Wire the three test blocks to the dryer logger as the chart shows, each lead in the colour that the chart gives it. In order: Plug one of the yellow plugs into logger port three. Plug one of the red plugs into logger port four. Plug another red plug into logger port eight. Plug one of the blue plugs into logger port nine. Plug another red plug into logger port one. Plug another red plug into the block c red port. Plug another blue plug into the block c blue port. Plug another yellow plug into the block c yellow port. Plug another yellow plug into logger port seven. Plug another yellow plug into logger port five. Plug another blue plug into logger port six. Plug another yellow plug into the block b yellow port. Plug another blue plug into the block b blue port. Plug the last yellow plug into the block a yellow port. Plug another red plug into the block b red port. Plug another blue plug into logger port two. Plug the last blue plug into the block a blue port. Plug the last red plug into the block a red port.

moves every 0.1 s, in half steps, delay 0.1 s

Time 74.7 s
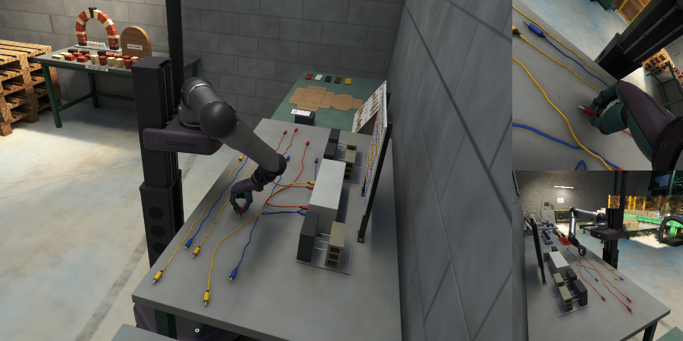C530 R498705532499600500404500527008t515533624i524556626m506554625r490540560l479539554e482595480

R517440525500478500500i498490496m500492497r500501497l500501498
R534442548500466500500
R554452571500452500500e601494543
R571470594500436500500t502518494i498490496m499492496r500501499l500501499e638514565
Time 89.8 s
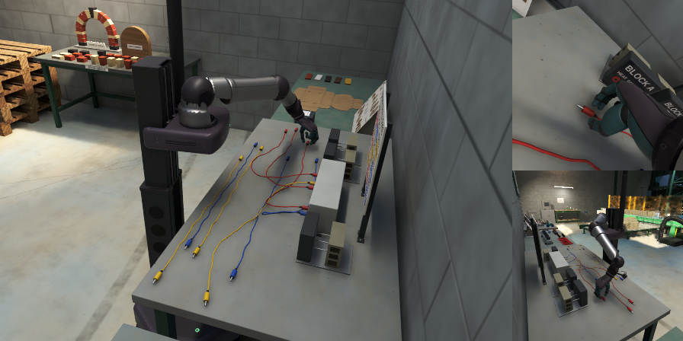C530 R578708684500600500596500472025t515527624i523566625m506566625r490540566l479540559e528616613

hold
hold
Rt500501500
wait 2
Rt500505500i500496500m500496500
hold
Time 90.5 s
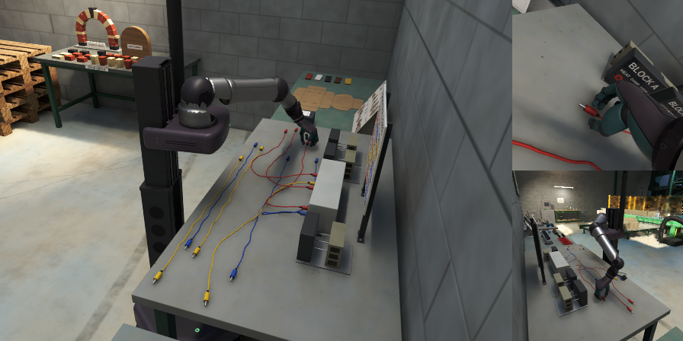C530 R578710684500600500596500472025t515527624i523566625m506566625r490540566l479540559e527618613

Rt500505500m501496500
Rt500505500i500496500m501495500
Rt500505500i500496500
Rt500506500i500496500m500495500
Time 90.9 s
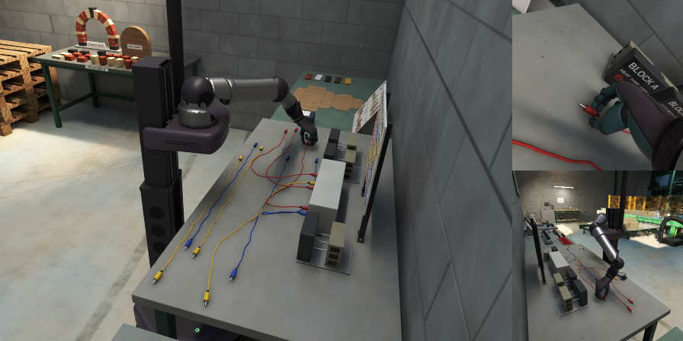C530 R578710684500600500596500472016t515531625i523561625m507560625r490540566l479540559e527618613

Rt500506499i500496500m500495500
Rt500502499i500501500m500495500
Ri500501500m500495500
R497502497t501509498i500497499m499498499
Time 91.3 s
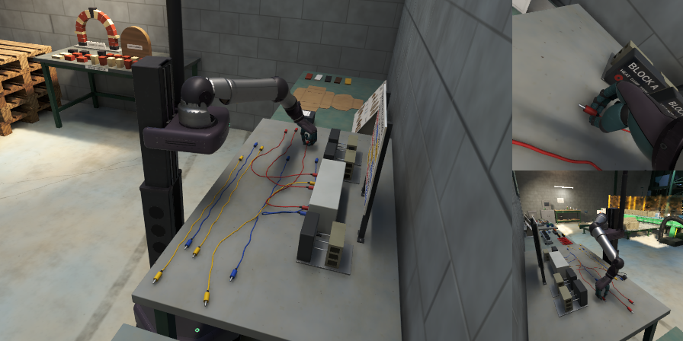C530 R578710684500600500596500472011t515532625i523560625m507556626r490540566l479540559e527618613

Rt502516495i499493498m499496497r500500497l500500498
Rt502521493i499491497m499494496
R497498497r500500497l501500497
R497490497r500500497
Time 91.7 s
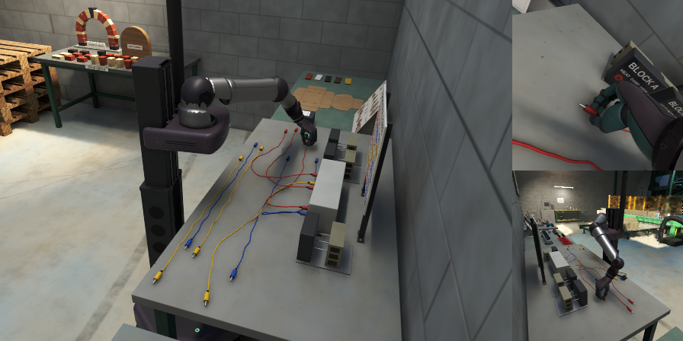C530 R578710684500600500596500472008t515535624i524559625m506556625r490540563l479540557e527618613

R499480497t502518494l501501498
R499468497r500500497l500500498
R498454493
R494440485500504500500r500501497l500500498
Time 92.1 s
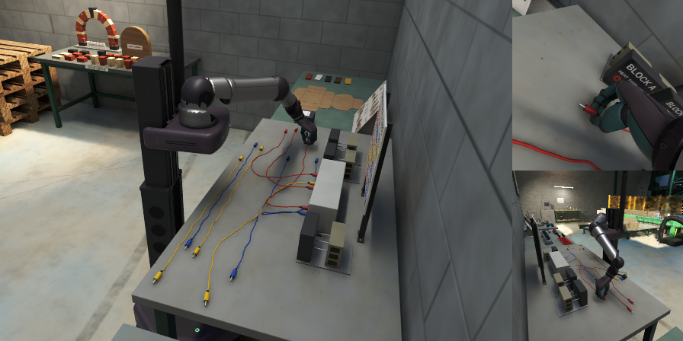C530 R578707684500600500596500472008t515535624i524559625m506556625r490540561l479540555e528615612

R486432461500510500500
R474432428500516500500e537436435
R464444390500522500500r500501498l500501498
R455464360500526500500
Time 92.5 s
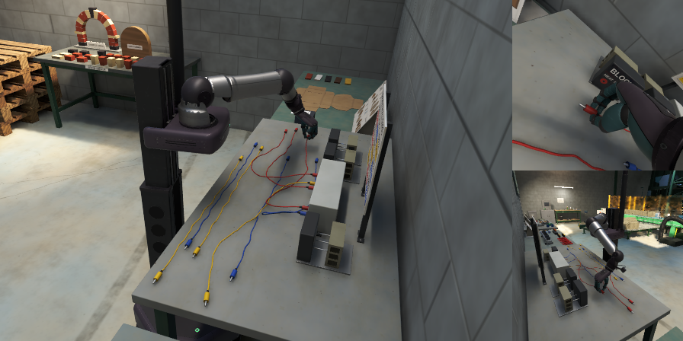C530 R576696676501600500594500466008t515535624i524559625m506556625r490541558l479540553e534604602

R449484343500532500500
R445496335499536502500r500501499l500501499
R445500335497540501500
R445502335497542501500e519472396
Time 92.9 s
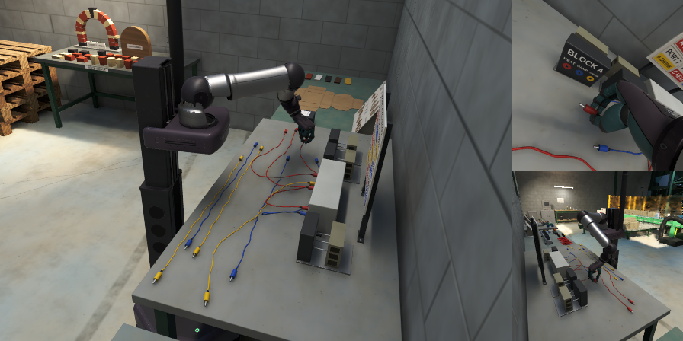C530 R568693651501600501586500449008t515535624i524559625m506556625r490542557l478542551e540595584

R446504333497544501500e514480397
R446504333499546502500
R446504333499548502500
R445502335499548502500
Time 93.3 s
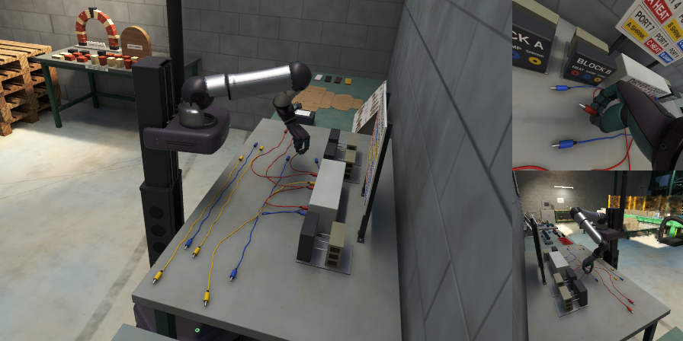C530 R560694626501600500573500432008t515535624i524559625m506556625r490543556l478542551e542592571

R445504335497550501500e493484392
R445502335497550501500e486486387
R446504333497550501500e479486383
R445504335500548500500e470482379
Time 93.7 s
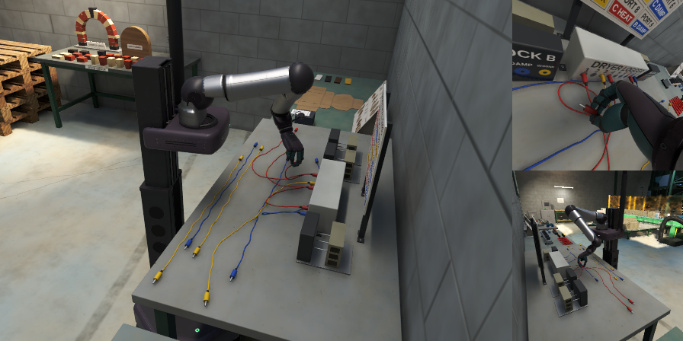C530 R551694598501600500551500414008t515535624i524559625m506556625r490543556l478542551e541588552

R445504335500548500500e461480381
R444502337500548500500e450476381
R444502337499546502500e439474382
R446502337499544502500e430472385
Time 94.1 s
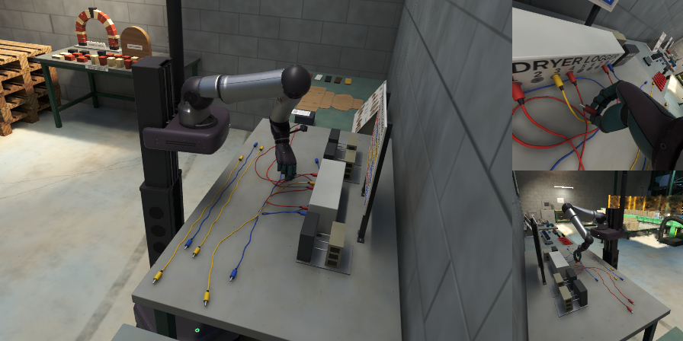C530 R541695567501600500521500402008t515535624i524559625m506556625r490543556l478542551e532584526

R447502336497542501500e421468390
R446502337498540499500e411466395
R446502337500536500500e400464402
R445502339500532500500e397464413
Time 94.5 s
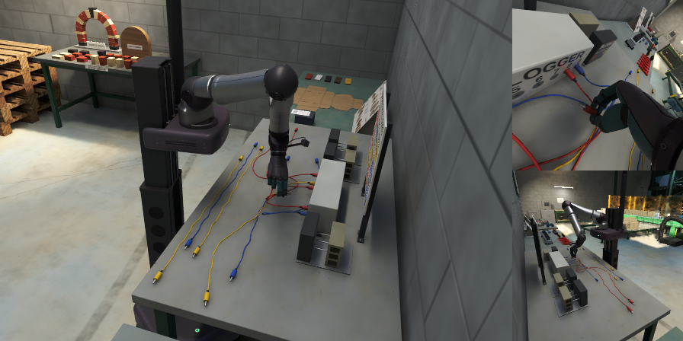C530 R533696539500600500496500400008t515535624i524559625m506556625r490543556l478542551e517578508

R449502347500528500500e400464427
R453502365498522499500e411470444
R463502394498516499500
R473500425
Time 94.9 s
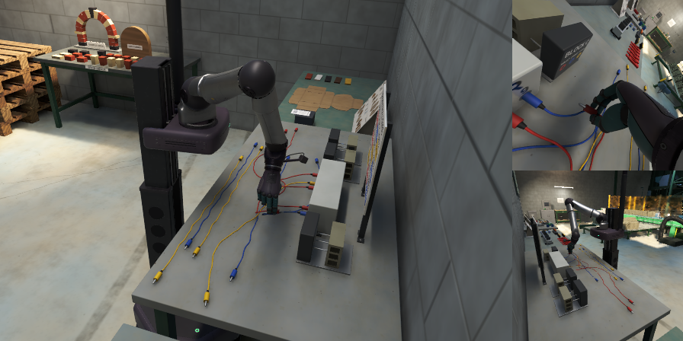C530 R525696513500600500481500402008t515535624i524559625m506556625r490543556l478542551e501573497

R483500456500504500500
hold
hold
hold
